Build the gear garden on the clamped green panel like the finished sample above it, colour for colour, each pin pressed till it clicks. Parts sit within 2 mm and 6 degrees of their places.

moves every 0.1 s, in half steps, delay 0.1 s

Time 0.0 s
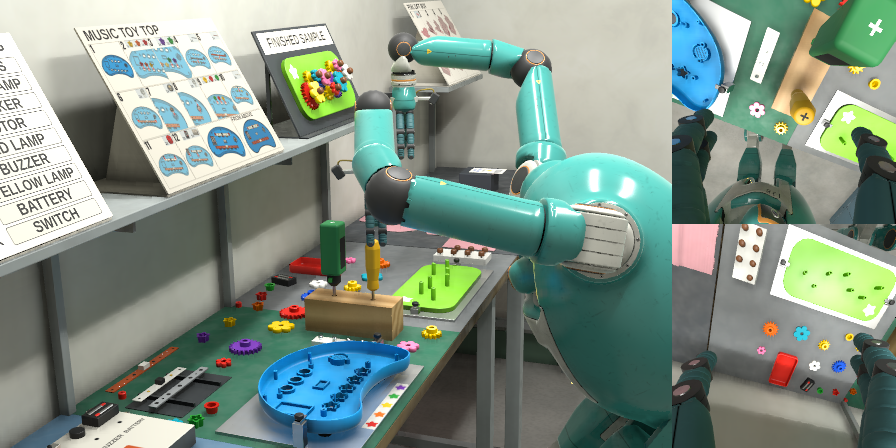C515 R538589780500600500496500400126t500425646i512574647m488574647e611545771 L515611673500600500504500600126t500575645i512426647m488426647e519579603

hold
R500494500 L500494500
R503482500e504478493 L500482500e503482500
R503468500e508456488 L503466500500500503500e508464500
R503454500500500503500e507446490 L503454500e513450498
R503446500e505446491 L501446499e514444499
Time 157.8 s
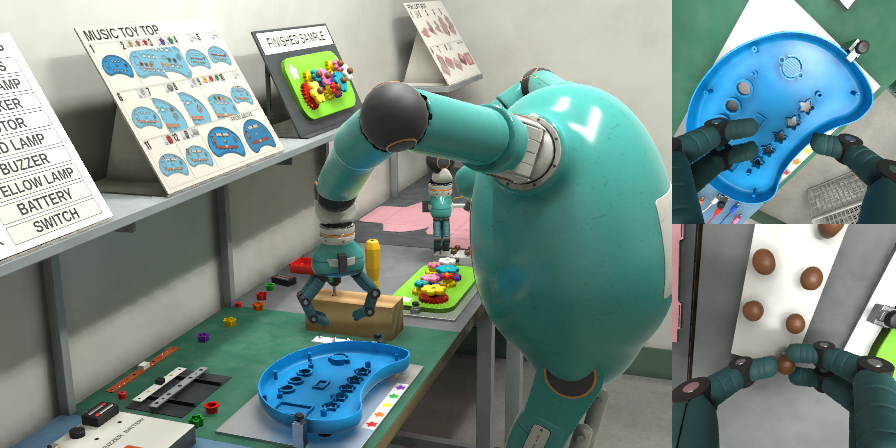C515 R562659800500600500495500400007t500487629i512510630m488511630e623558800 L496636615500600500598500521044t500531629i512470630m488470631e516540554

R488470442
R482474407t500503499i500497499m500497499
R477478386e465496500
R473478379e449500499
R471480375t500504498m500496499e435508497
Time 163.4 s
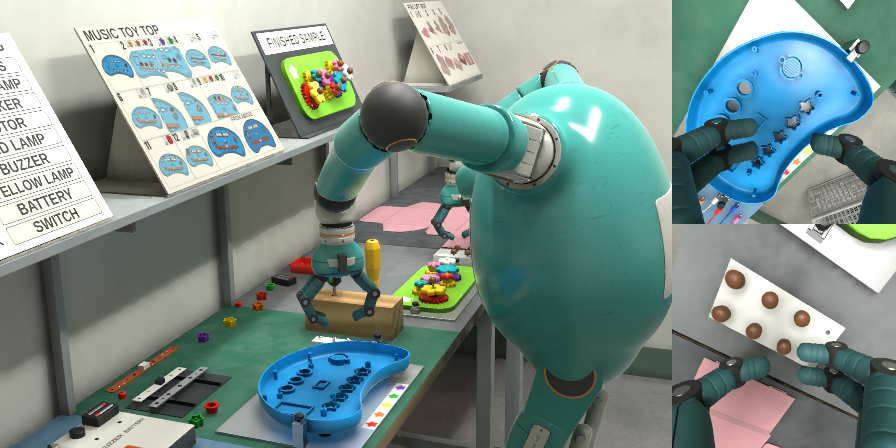C515 R574654806501600499401500483022t500479630i512519630m488519631e635554798 L496636615500600500598500521044t500531629i512470630m488470631e516540554

hold
R500502500
R501514499e490500502
R500526497
R500530497
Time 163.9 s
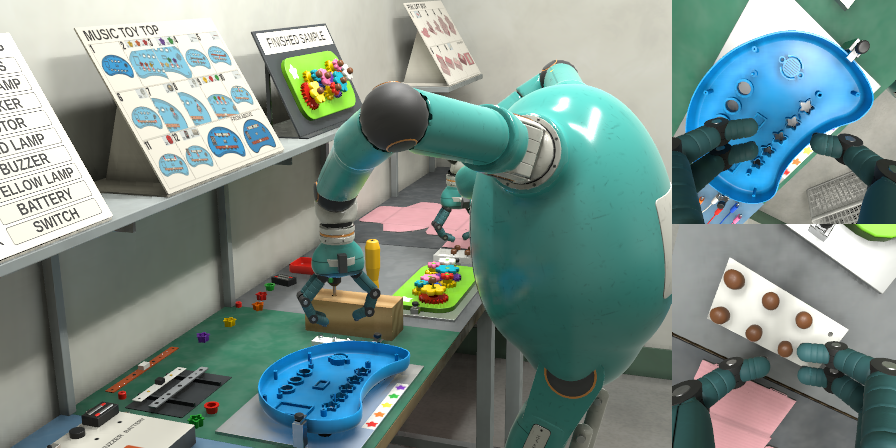C515 R574657806500600500401500483022t500479630i512519630m488519631e635554798 L496636615500600500598500521044t500531629i512470630m488470631e516540554

R501528499
R500522497
R498514496
R500508500
R500502500
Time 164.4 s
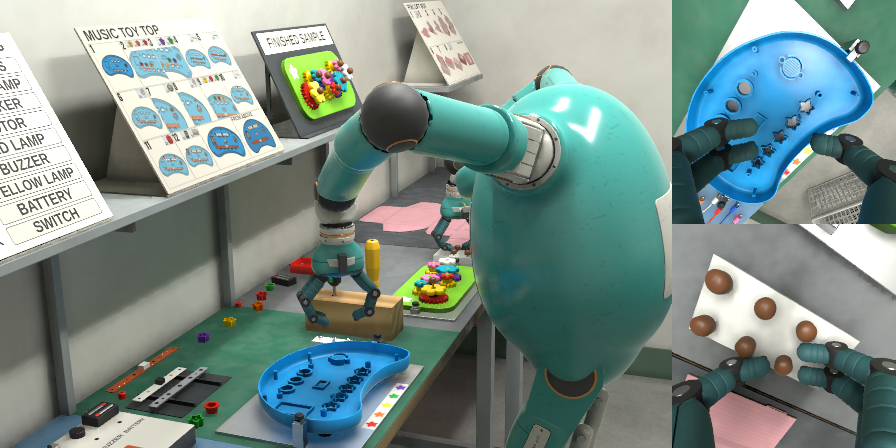C515 R574662805500600500401500483022t500479630i512519630m488519631e632557799 L496636615500600500598500521044t500531629i512470630m488470631e517540554

R500500500
hold
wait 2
Rt500507500i500495500m500495500
hold
Ri500495500m500495500
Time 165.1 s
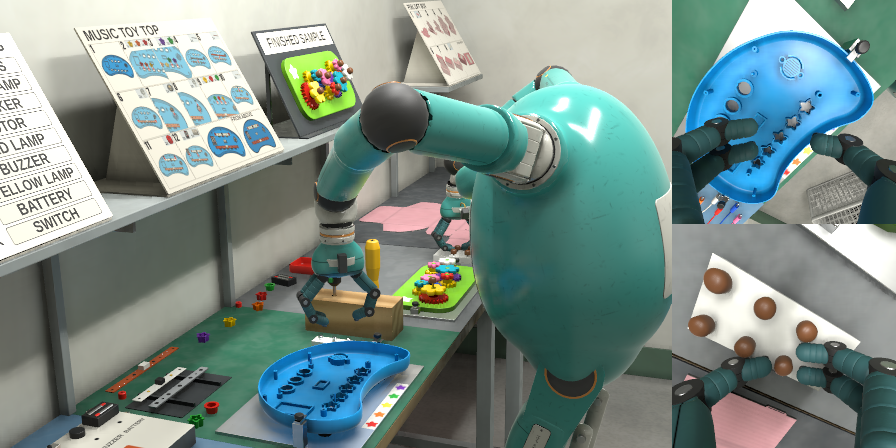C515 R574662805500600500401500483017t500483630i512517630m488517631e632557799 L496636615500600500598500521044t500531629i512470630m488470631e516540554

Rt500503500i500495500m500495500
Rt500503500i500495500m500495500
Rt500498500i500495500m500499500
Ri500495500
Ri500495500m500501499
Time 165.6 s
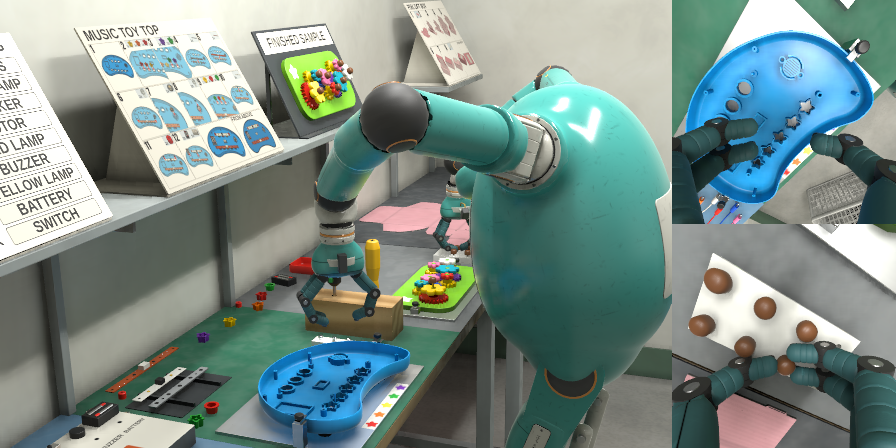C515 R574662805500600500401500483009t500485630i512510631m488513631e632557799 L496636615500600500598500521044t500531629i512470630m488470631e516540554

Rt500503498i500500499m500498499
Rt500505498i500500499m500496499
Rt500503498i500501499m500497499
R500494500t500503499
R501482499i500499499m500497499
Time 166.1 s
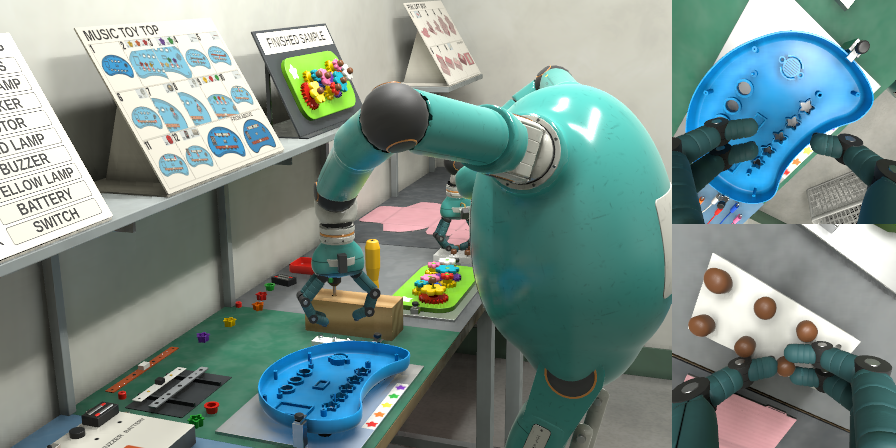C515 R574662805500600500401500483007t500486629i512508630m488512631e632557799 L496636615500600500598500521044t500531629i512470630m488470631e516540554

R500470494t500502499i500500499
R497462489
R485458467
R470454432t500502499i500499500m500497498
R464462401
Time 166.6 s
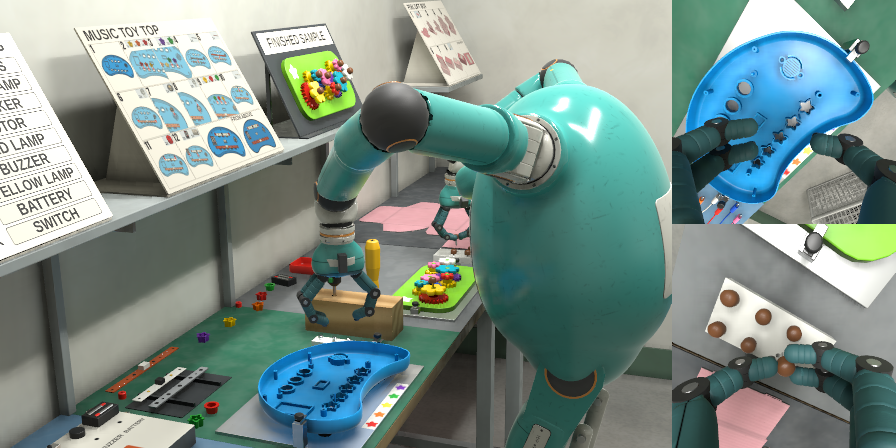C515 R572653800500600500401500483007t500486629i512508629m488512631e634553798 L496636615500600500598500521044t500531629i512470630m488470631e516540554

R463478384t500503499m500496498
R461490377e439514507
R457496376
R453498375
R451502373499500499500
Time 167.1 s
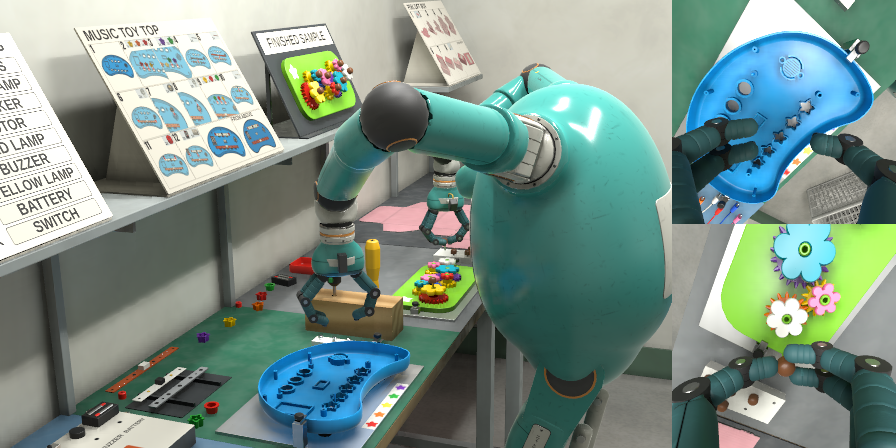C515 R560648768500600500401500483006t500487629i512508629m488512630e622556800 L496636615500600500598500521044t500531629i512470630m488470631e516540554

R451500376
R453500377e381536472
R454496382e381530461
R457490387e386526452
R464494407e409522454
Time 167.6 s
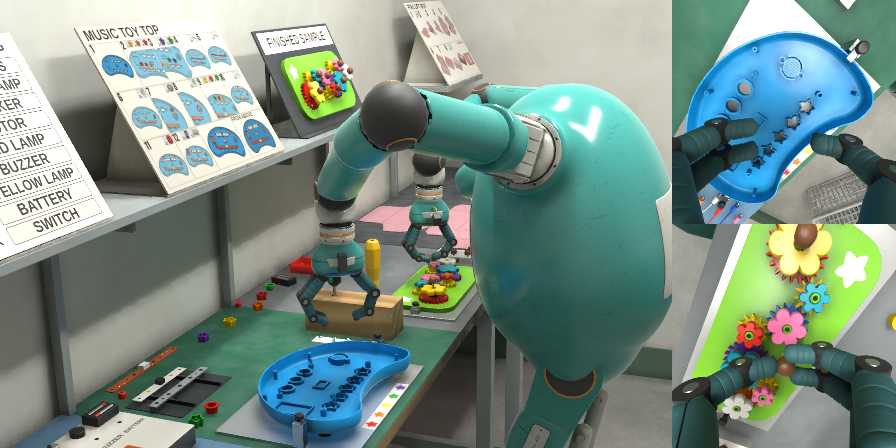C515 R547648734501600500401501483006t500487629i512508629m488512630e590566794 L496636615500600500598500521044t500531629i512470630m488470631e516539554

R474504440499500501500
R483508468
hold
hold
R500500500
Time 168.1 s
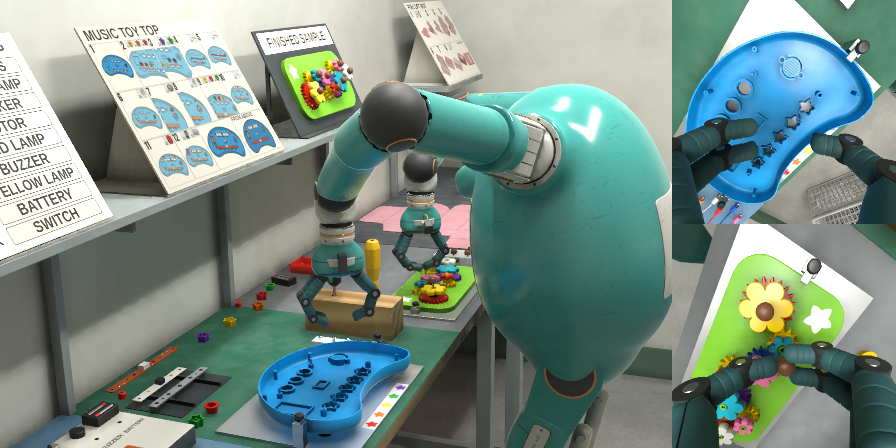C515 R542648723500600500401500483006t500487629i512508629m488512630e576570786 L496636615500600500598500521044t500531629i512470630m488470631e516540554

hold
R501506501
R503514503
R502516504
R500512503
R499510501
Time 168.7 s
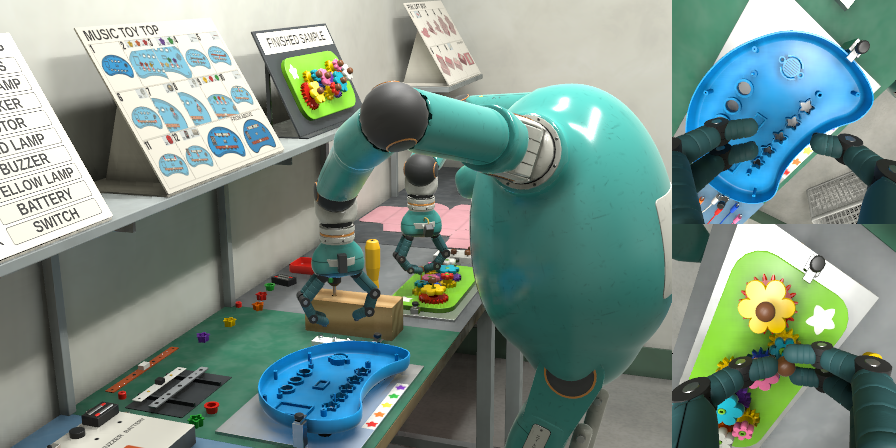C515 R542651723500600500401500483006t500487629i512508629m488512630e576572787 L496636615500600500598500521044t500531629i512470630m488470631e516540554

R500510500
R501510501
R501510501
R500508500
hold
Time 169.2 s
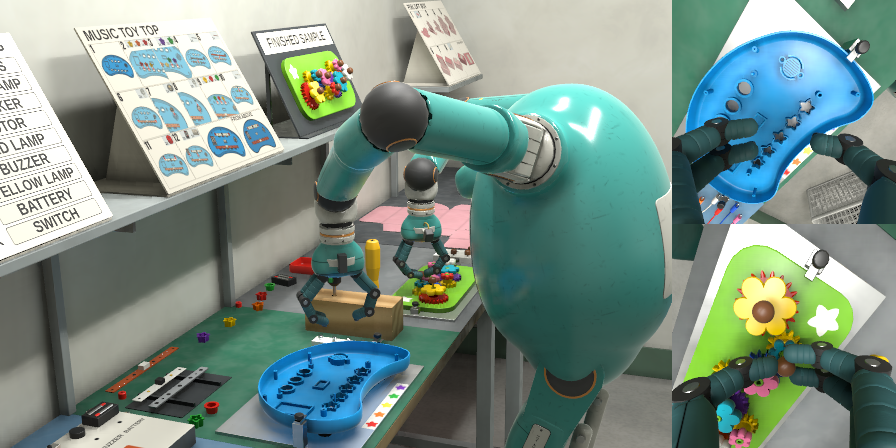C515 R542653723500600500401500483006t500487629i512508629m488512630e577574787 L496636615500600500598500521044t500531629i512470630m488470631e516540554

Rt500503498m500495498
Rt500504498i500499500
hold
Rt500502499m500497499
R501500501t500500501i500501500m500500501
Rt500498500i500502500m500502500
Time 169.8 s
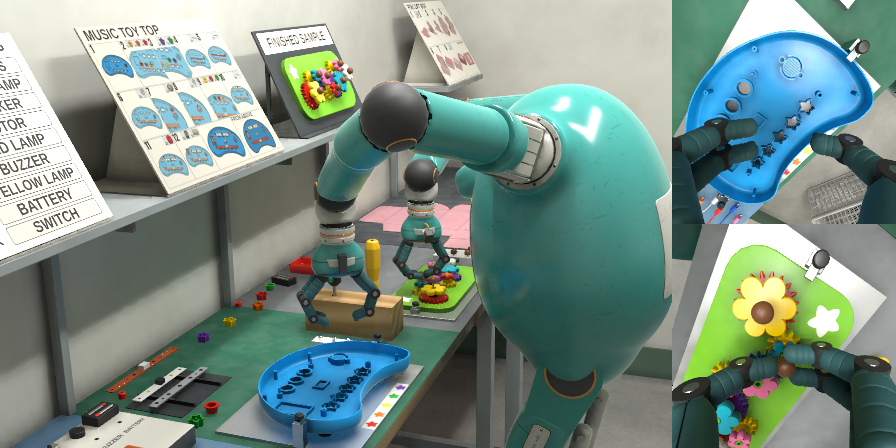C515 R542653723500600500401500483005t500487629i512508629m488512630e576574786 L496636615500600500598500521044t500531629i512470630m488470631e516540554

R500500500t500497500i500503500m500503500
Rt500496500i500505500m500504500
R500498500t500494500i500509500m500506500
R499492501t500496500i500508501
R499482501m500503500
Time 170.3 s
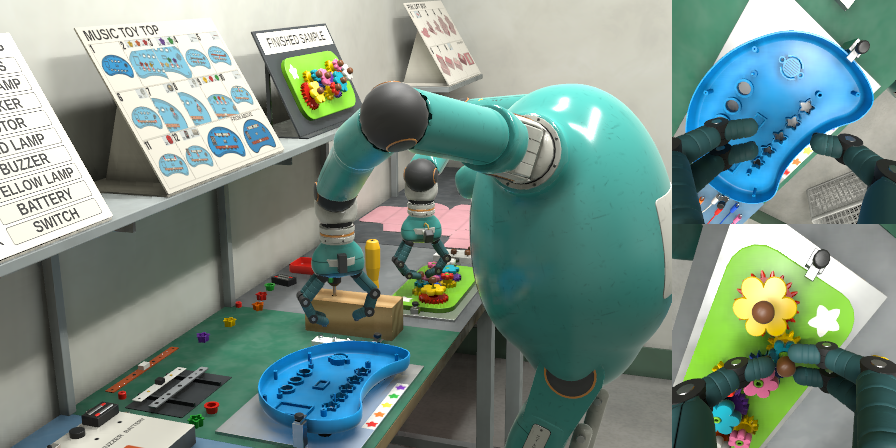C515 R542653723500600500401500483015t500482629i512513629m488516630e576574787 L496636615500600500598500521044t500531629i512470630m488470631e516540554

R505476510500498500500i500503501
R512474525500496500500
R521480554500490500500
R529490589500480500500
R538504612501472499500
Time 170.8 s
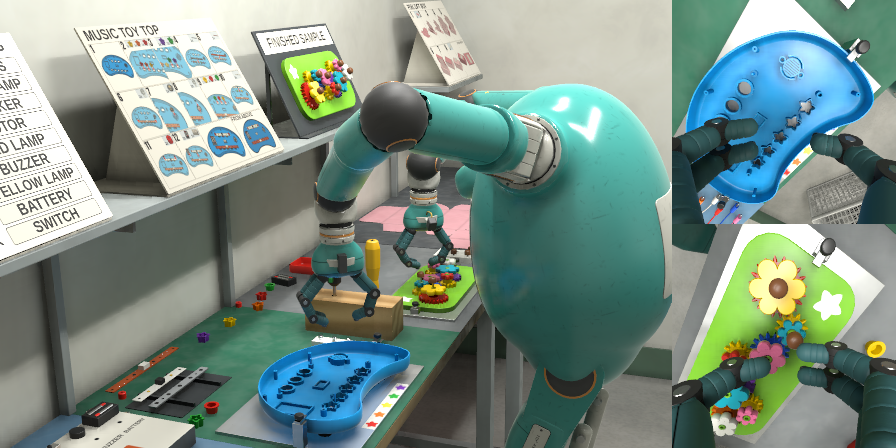C515 R545648730500600500402500479022t500480629i512519631m488519630e583568791 L496636615500600500598500521044t500531629i512470630m488470631e516540554

R544512620501468499500e610464537
R546516621500464500500e609464527
R546516624500460500500e605466518
R546518624500460500500e595472509
R545516628500462500500
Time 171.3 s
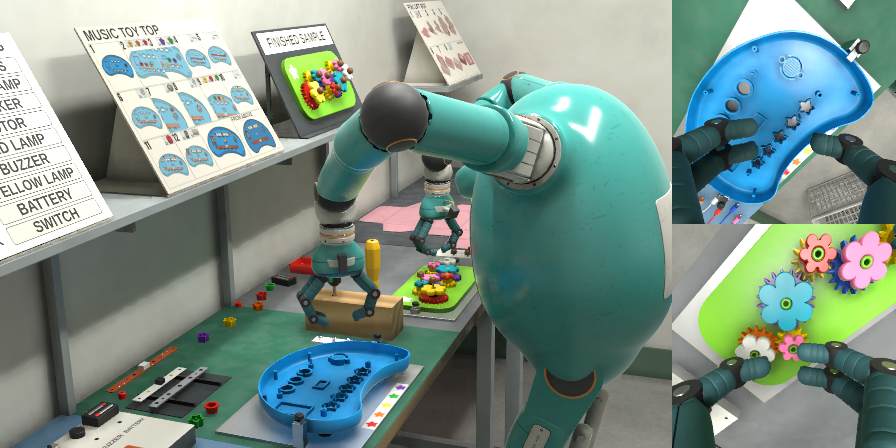C515 R557651762500600500413500450022t500480629i512519631m488519630e612559800 L496637615500600500598500521044t500531629i512470630m488470631e516540554

R543514630501466499500
R542510623501470499500
R534510596501478501500
R524512563501486501500
R515510533
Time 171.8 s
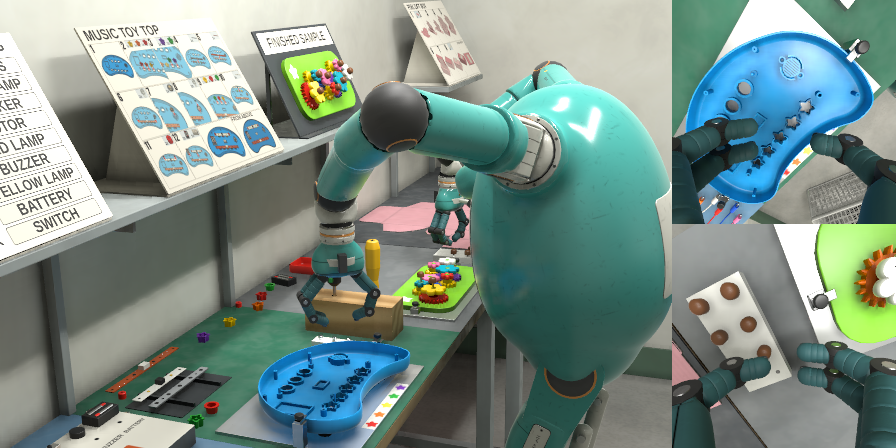C515 R568654794500600500431500427022t500480629i512519631m488519630e630554799 L496636615500600500598500521044t500531629i512470630m488470631e516540554

R505504513
hold
hold
hold
hold
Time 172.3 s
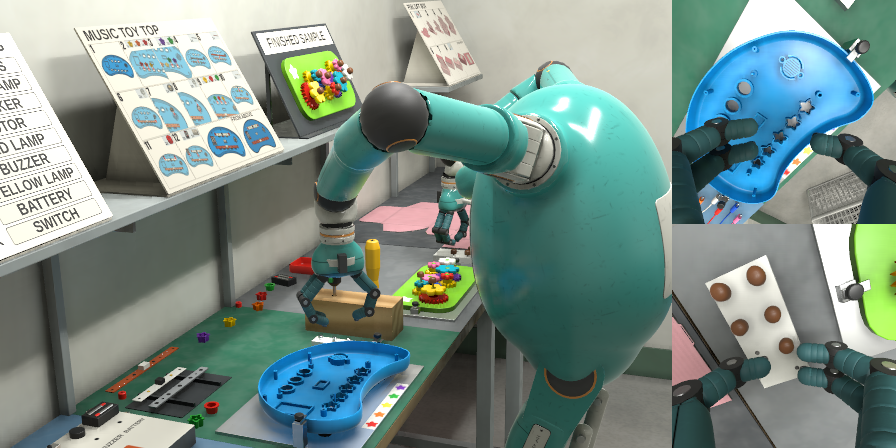C515 R570655799500600500433500426022t500480629i512519631m488519630e632554799 L496636615500600500598500521044t500531629i512470630m488470631e516540554

R501512496
R503522494
R504526496
R500524497
R499520499
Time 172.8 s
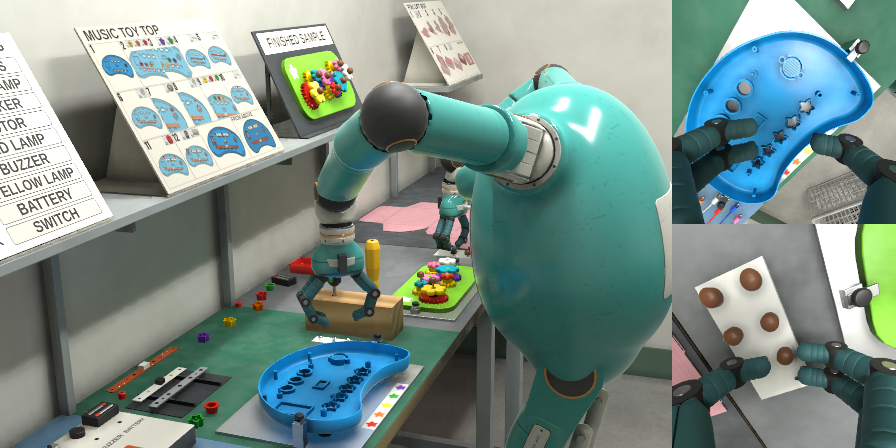C515 R571660798500600500433500426022t500480629i512519631m488519630e631556799 L496636615500600500598500521044t500531629i512470630m488470631e516540554

R500512500
R500506500
R500502500
hold
hold
hold
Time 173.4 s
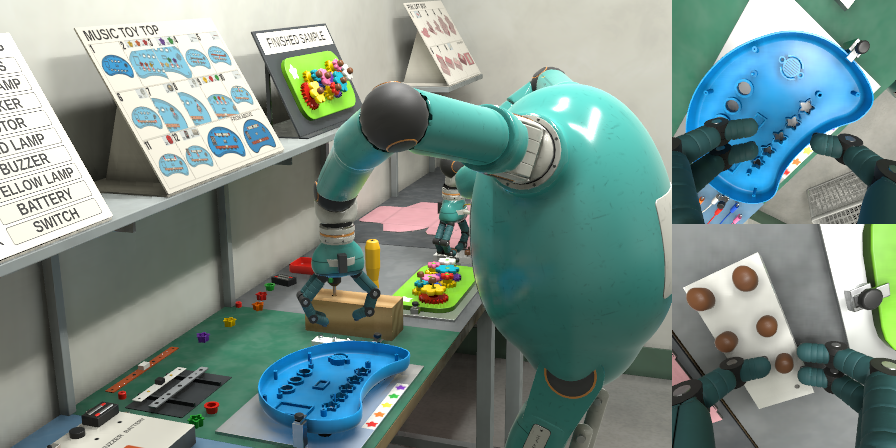C515 R570662798500600500433500426022t500480629i512519631m488519630e630558800 L496636615500600500598500521044t500531629i512470630m488470631e516540554

Rt500505500i500496500m500496500
Rt500506500i500495500
Ri500495500m500495500
Rt500503500i500495500m500495500
Rt500502500i500495500m500495500
Rt500503500i500495500m500495500
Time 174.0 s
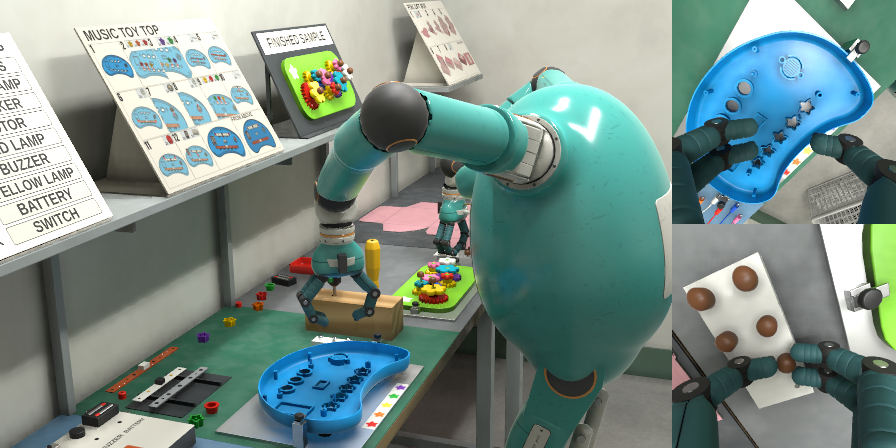C515 R570662798500600500433500426010t500486629i512513631m488513630e630558800 L496636615500600500598500521044t500531629i512470630m488470631e516540554

Rt500498500i500495500m500495500
Rt500500499i500499499m500500499
Rt500502498i500499499m500499499
Rt500505497i500499498
Rm500498499
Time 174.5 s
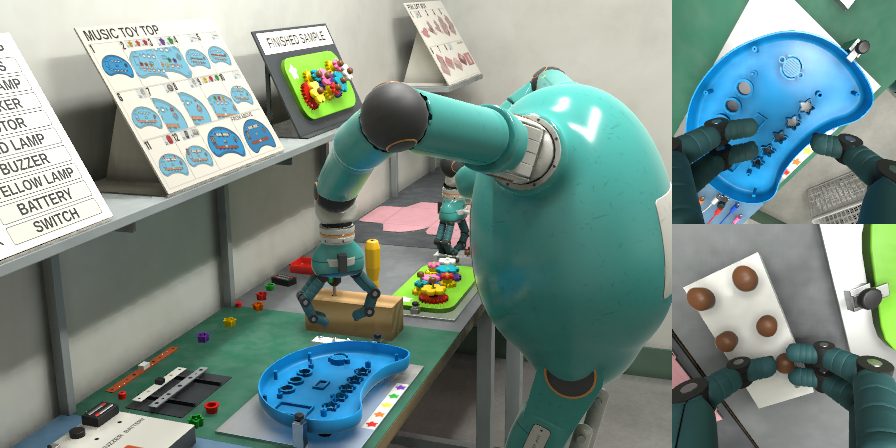C515 R570662798500600500433500426008t500486629i512510631m488511630e630558800 L496636615500600500598500521044t500531629i512470630m488470631e516540554

R500498500t500505499i500497499m500497499
R500488500t500504499
R500476497
R497470492i500496498m500496498
R492466482500504500500t500504498
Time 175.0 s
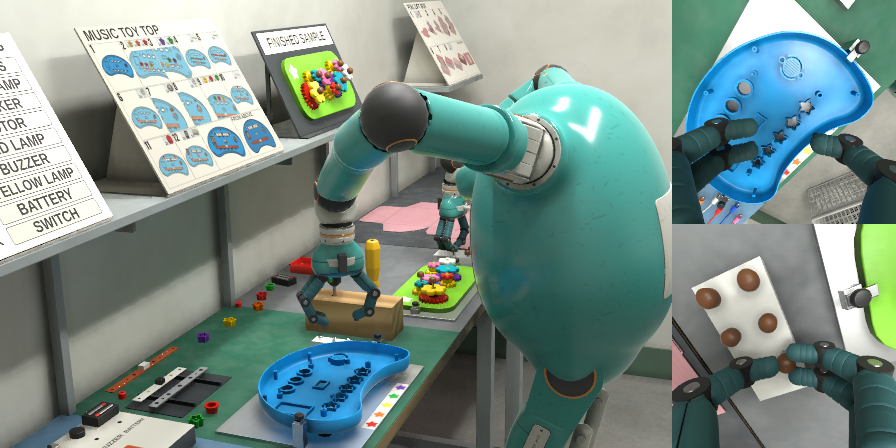C515 R570659797500600500433500426006t500487629i512510631m488511631e631556799 L496636615500600500598500521044t500531629i512470630m488470631e516540554

R480466451500514500500e487486499
R467468421499524499500
R458468398499536499500
R457470384500544500500
R460478381500550500500
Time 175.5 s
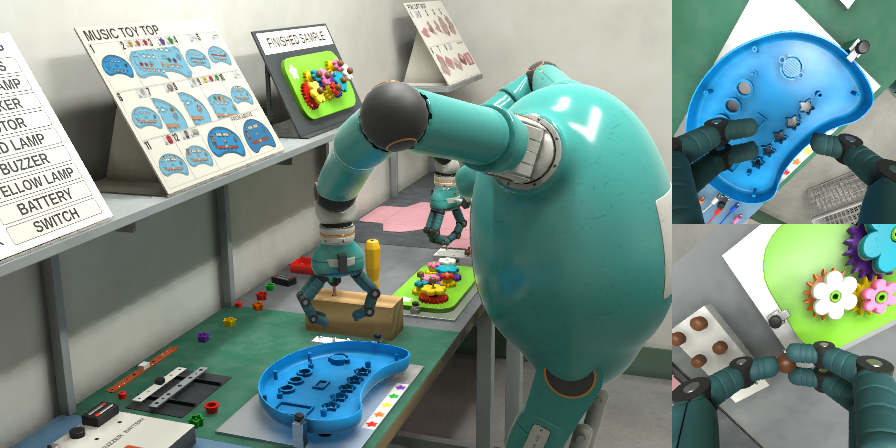C515 R562650778500600500419500442006t500487629i512510631m488511630e626554799 L496636615500600500598500521044t500531629i512470630m488470631e516540554

R466490384500554500500
R464498383500554500500e405528491
R463500381497550500500e395532482
R464500388497544500500e396534474
R466502401500536500500
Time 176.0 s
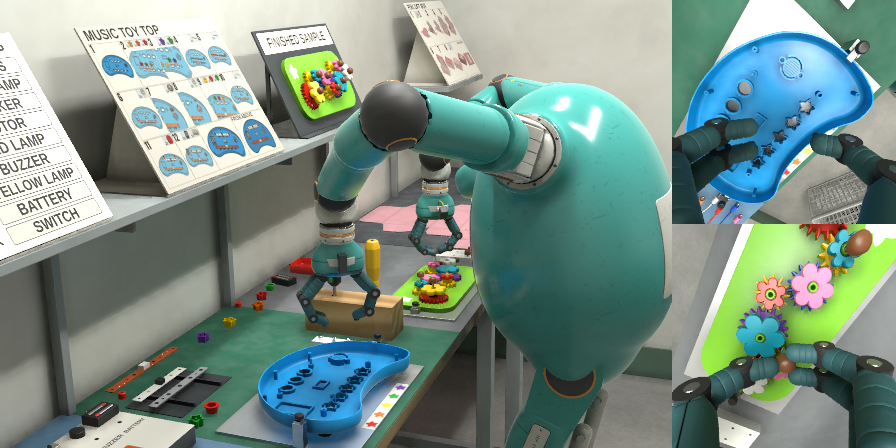C515 R552647746501600500401500486006t500487629i512510631m488511630e602561798 L496636615500600500598500521044t500531629i512470630m488470631e516539554

R477504430500522500500
R488508457499512501500
R496508480499506501500
hold
hold
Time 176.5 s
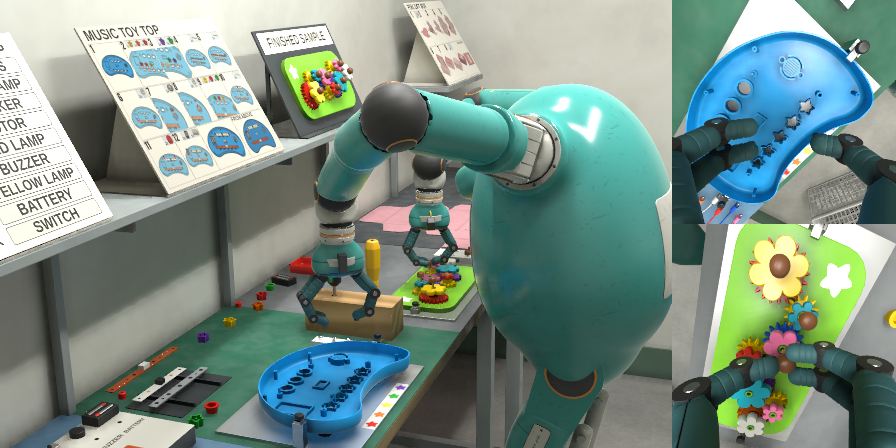C515 R548649732500600500400500501006t500488629i512510631m488511630e586568792 L496636615500600500598500521044t500531629i512470630m488470631e516540554

hold
R502504504
R505510507
R504510504
R504508501
R503508500
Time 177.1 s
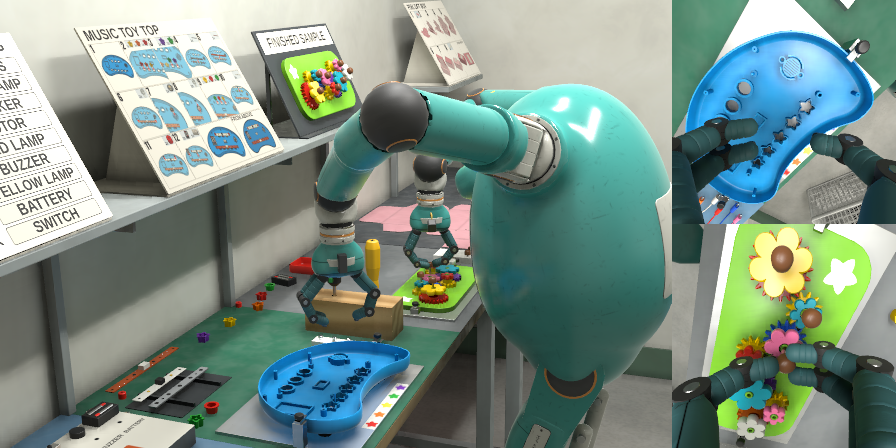C515 R548650733500600500400500501006t500488629i512510631m488511630e587569793 L496636615500600500598500521044t500531629i512470630m488470631e516540554

R501508501
R501508501
R501510501
R501510501
Rt500503500m500496498
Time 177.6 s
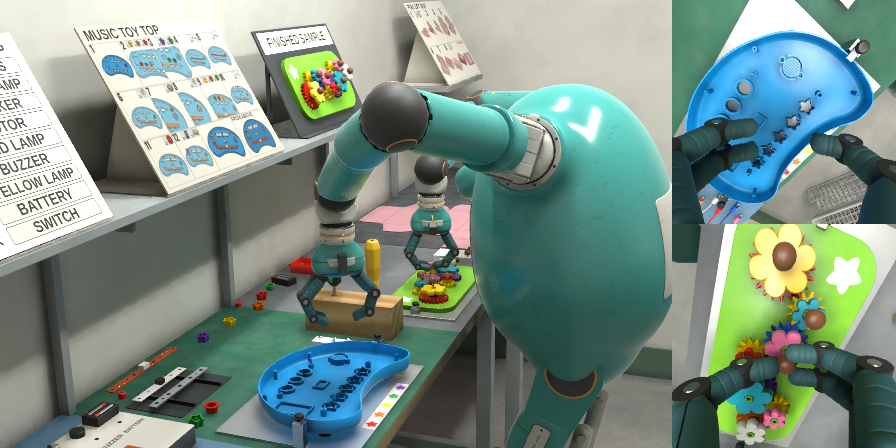C515 R548652733500600500400500501005t500488628i512509630m488510630e587570793 L496636615500600500598500521044t500531629i512470630m488470631e516540554

R501508501
hold
R501506501
R501500501
R501494501
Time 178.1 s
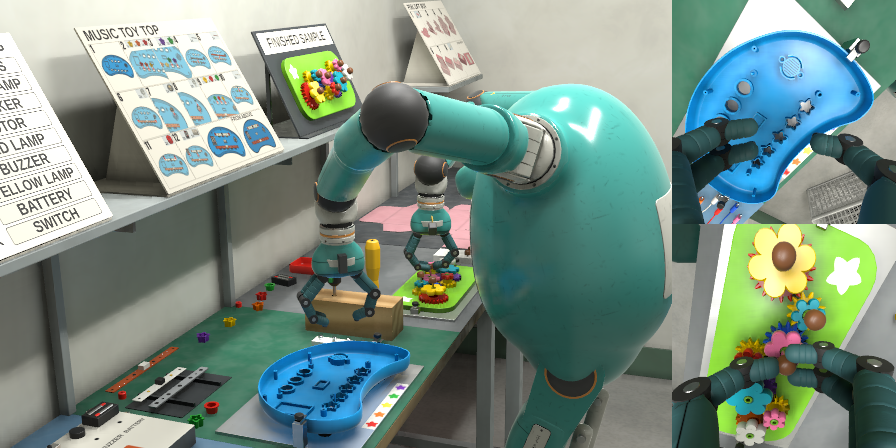C515 R548652733500600500400500501005t500488628i512509630m488510629e587570793 L496636615500600500598500521044t500531629i512470630m488470631e516540554

R501488501
R500486500
hold
R500498500
hold
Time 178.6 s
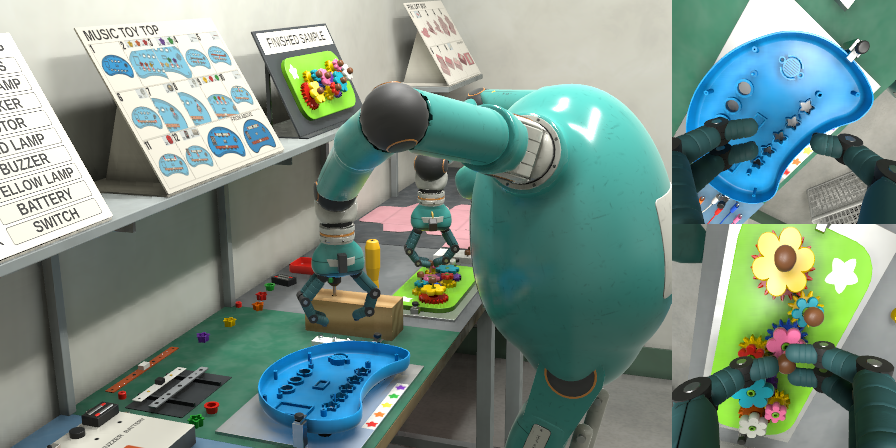C515 R549650733500600500400500501005t500487629i512510630m488510630e587569793 L496636615500600500598500521044t500531629i512470630m488470631e517540554

hold
R500502500
R499506501
R497508500
R499508499
R500508500
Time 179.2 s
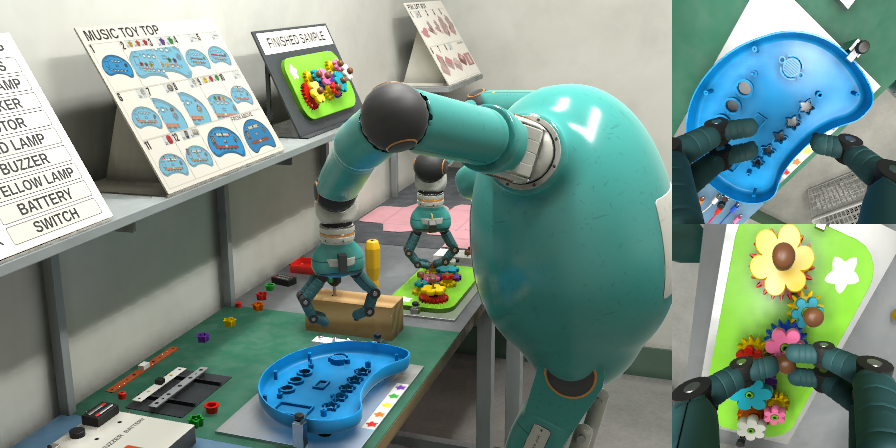C515 R548651733500600500400500501005t500487629i512510630m488510630e587569793 L496636615500600500598500521044t500531629i512470630m488470631e516540554

R501510501
R500510500
R500510500
hold
R501504501
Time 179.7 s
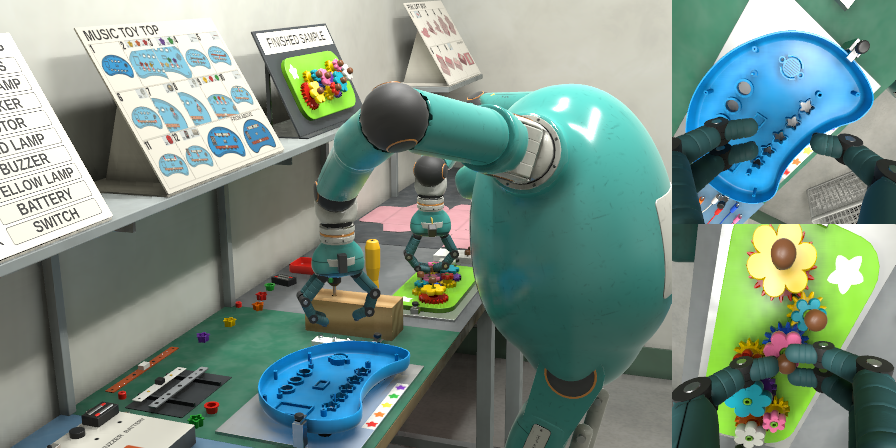C515 R548653733500600500400500501005t500487629i512509630m488510630e587571793 L496636615500600500598500521044t500531629i512470630m488470631e516540554

hold
hold
Rt500503499i500498500m500497499
R500500503t500501500i500499500m500499500
Rt500499500i500501500m500501500
R500498500t500498500i500502500m500502500
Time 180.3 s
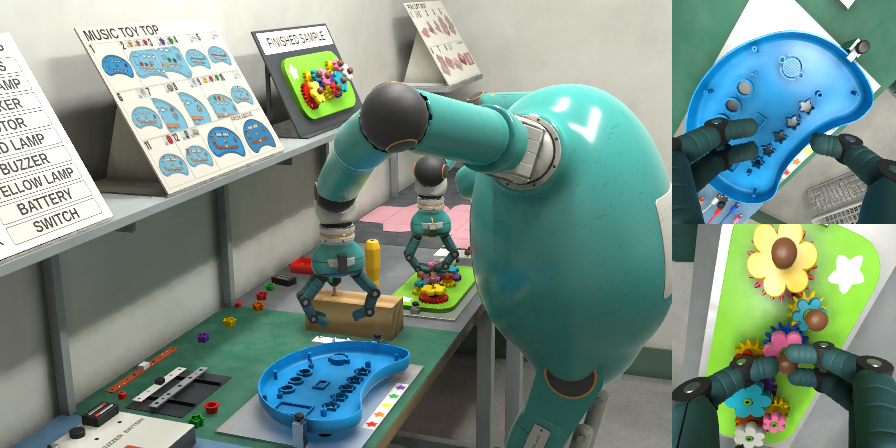C515 R549653733500600500400500501006t500487629i512510630m488510630e587571793 L496636615500600500598500521044t500531629i512470630m488470631e516540554

Rt500497500i500504500m500503500
R501496501t500495500i500504500m500504500
R501486501t500495500i500508500m500507500
R500478503t500496500i500508500
R505474515i500505500
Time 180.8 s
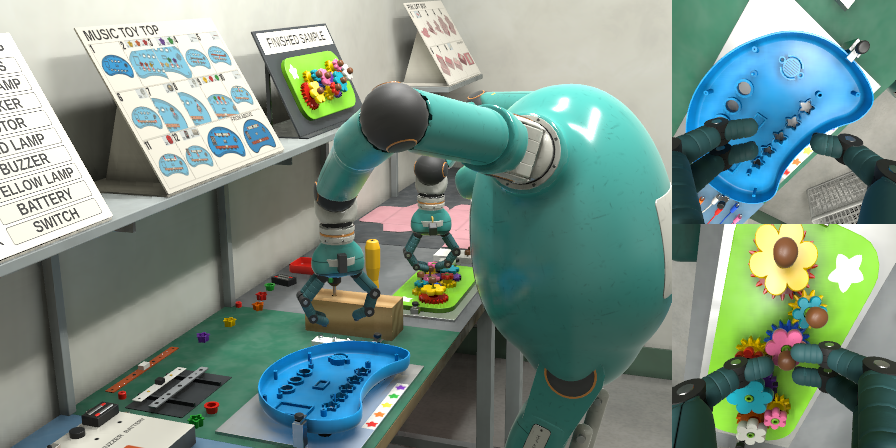C515 R549651733500600500400500501016t500482630i512515630m488515630e587570793 L496636615500600500598500521044t500531629i512470630m488470631e516540554

R514476535500498500500
R531488567500496500500i500499500
R543502595501494499500i500499500e599464529
R553512611500492497500e610462523
R556514617500492500500e617464515
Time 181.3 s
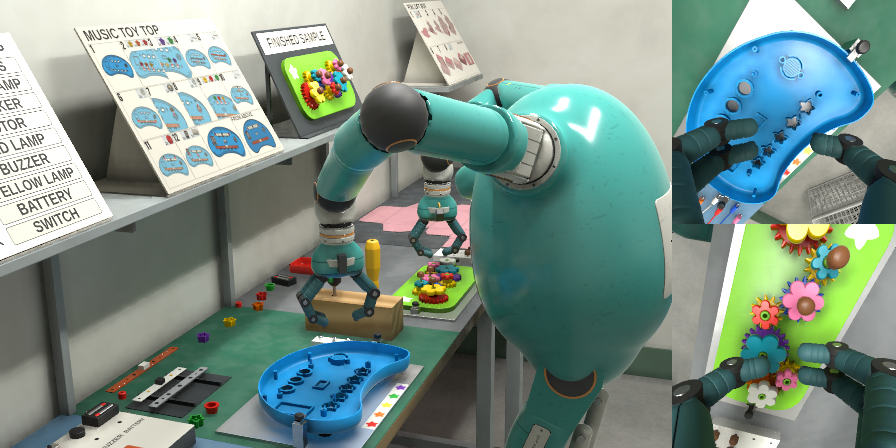C515 R555647747500600500400500498022t500480630i512519630m488519630e603563798 L496636615500600500598500521044t500531629i512470630m488470631e516540554

R561512619500492500500e618466505
R561504619500490500500e606460494
R561504616500490500500
R560508615500490500500
R554508610501492499500
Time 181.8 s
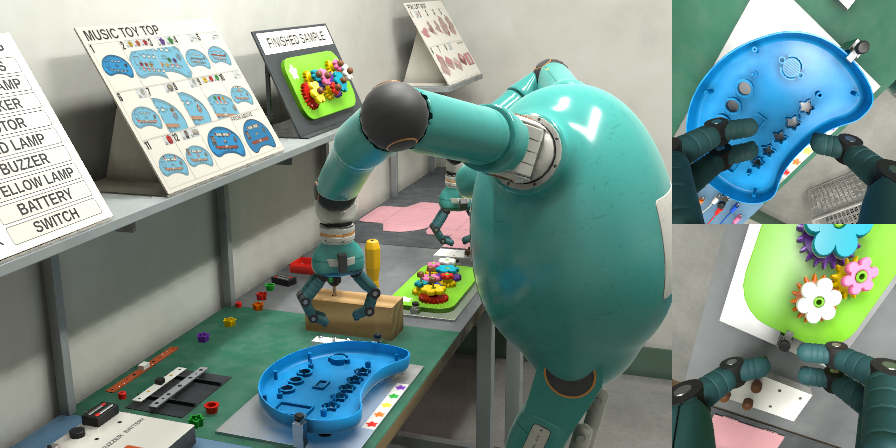C515 R571650779500600500401500490022t500480630i512519630m488519630e632552798 L496636615500600500598500521044t500531629i512470630m488470631e516540554

R546508597501492499500
R533512571
R520516546
R509512519
R502504504
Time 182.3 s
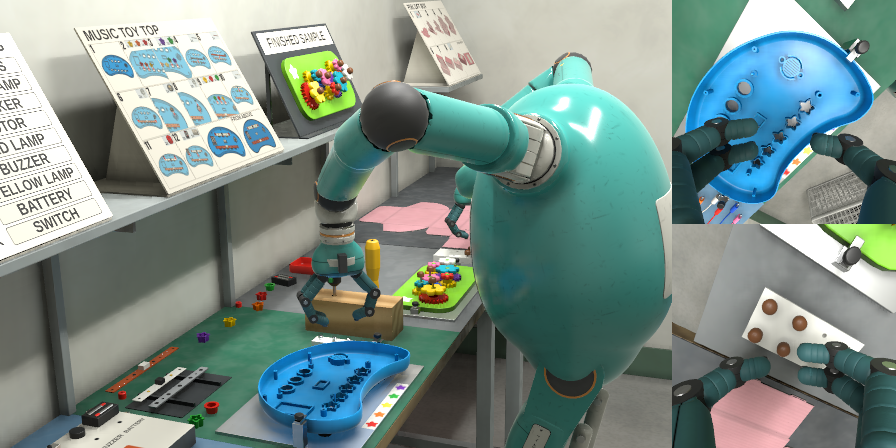C515 R583653802501600500401501485022t500480630i512519630m488519630e642549796 L496636615500600500598500521044t500531629i512470630m488470631e516540554

hold
R500500500
R500502500
R497518500
R496532502
R497534503
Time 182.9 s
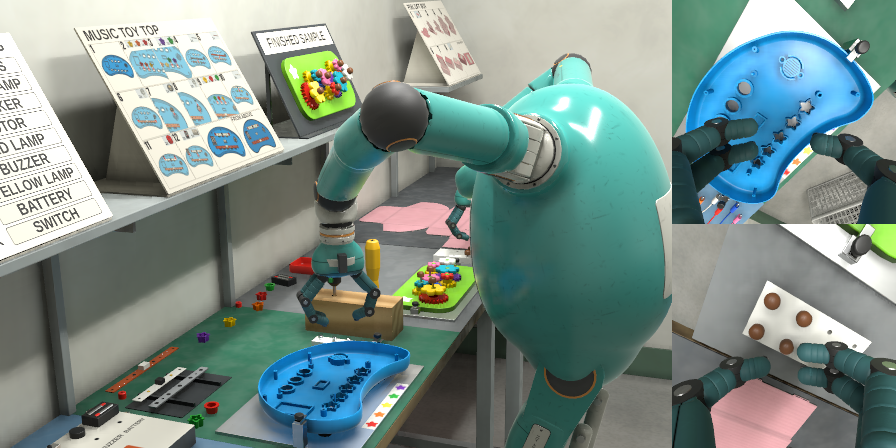C515 R583655803501600500401501485022t500480630i512519630m488519630e641550796 L496636615500600500598500521044t500531629i512470630m488470631e516540554

R500530503
R501522501
R500514500
hold
R500502500
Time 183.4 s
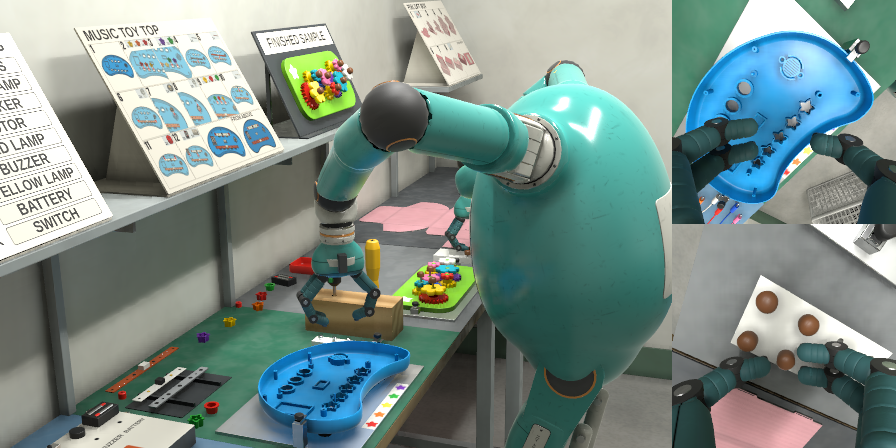C515 R582662803501600500401501485022t500480630i512519630m488519630e638554798 L496636615500600500598500521044t500531629i512470630m488470631e516540554

hold
hold
Rt500505500i500495500m500495500
hold
Rm500495500
Rt500503500i500495500m500495500
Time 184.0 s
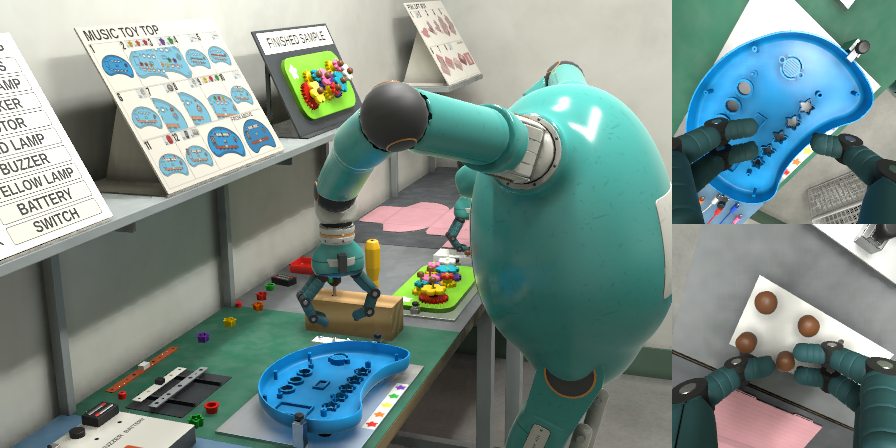C515 R582662803501600500401501485014t500484630i512515630m488515630e638554798 L496636615500600500598500521044t500531629i512470630m488470631e516540554

Rt500503500i500495500m500495500
Rt500503500m500495500
Rt500498499i500501500m500495500
Rt500498499m500495500
Rm500495500
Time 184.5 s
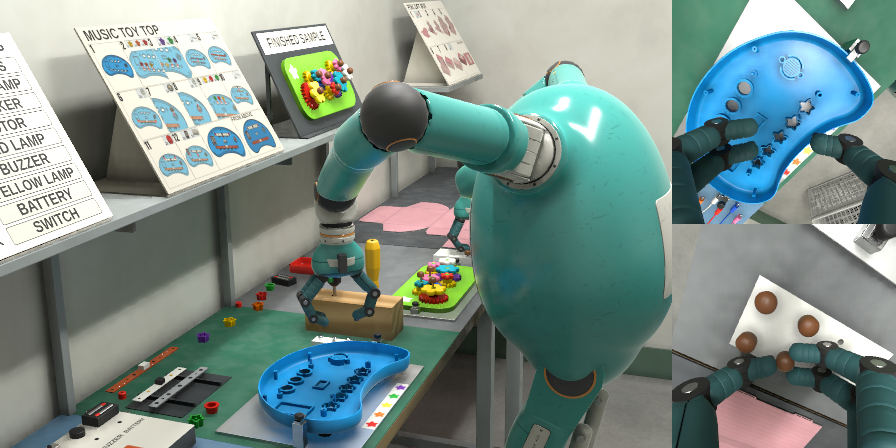C515 R582662803501600500401501485009t500485630i512513631m488509631e638554798 L496636615500600500598500521044t500531629i512470630m488470631e516540554

Rt500503499i500498499m500500499
Rt500505498i500496498m500500498
R500496500t500504499i500497499m500501499
R499484499
R498472496500498500500i500497499
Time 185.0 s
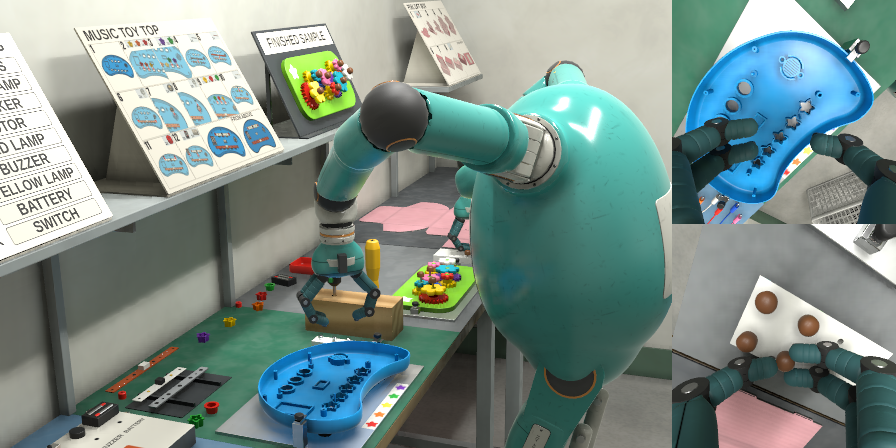C515 R582662803501600500401501485006t500486629i512512630m488507629e638554798 L496636615500600500598500521044t500531629i512470630m488470631e516540554

R497466489500496500500m500499500
R486460468500488500500t500502499i500496499
R470456432500474500500
R461466404500458500500t500503499e479494505
R456482386500446500500i500496498m500498499e452508510
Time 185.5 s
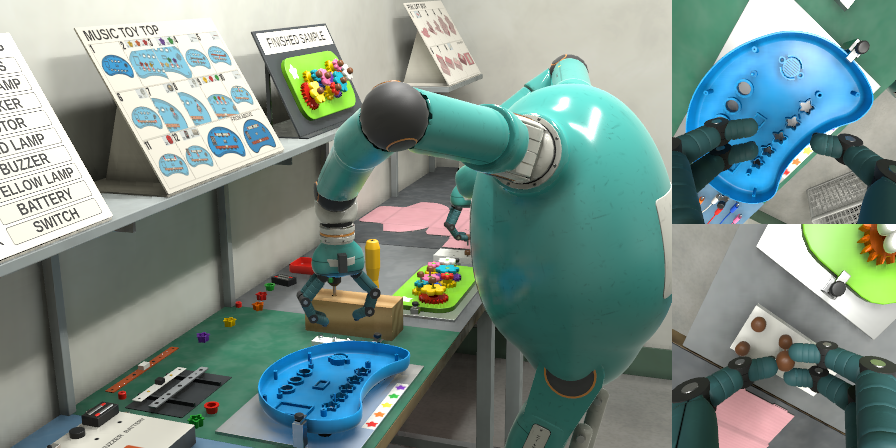C515 R578651792500600500405500470006t500486629i512512631m488507630e640550797 L496636615500600500598500521044t500531629i512470630m488470631e516540554

R457492379499438499500
R458492380499432499500t500503499i500495498
R461494380499432501500
R466492381499432501500
R466492387499438499500t500504498e394530494
